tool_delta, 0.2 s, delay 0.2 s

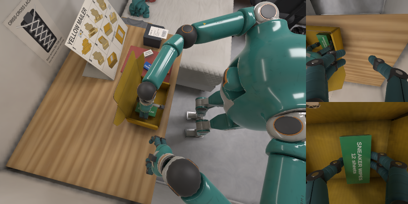R 0 706 216, 0 100 0, -27 0 -96, 48, tips 0 -33 145, 12 32 147, -12 32 147. L 20 550 3, -26 94 22, -31 13 -94, 50, tips 0 34 145, 12 -33 147, -12 -33 147. Base. Camera 741, 5 94 34, 100 -5 0

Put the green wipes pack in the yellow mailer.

R500499511500500500504t500497500i500502500m500502500 L500500500t500500500i500500500m500500500 B500500500
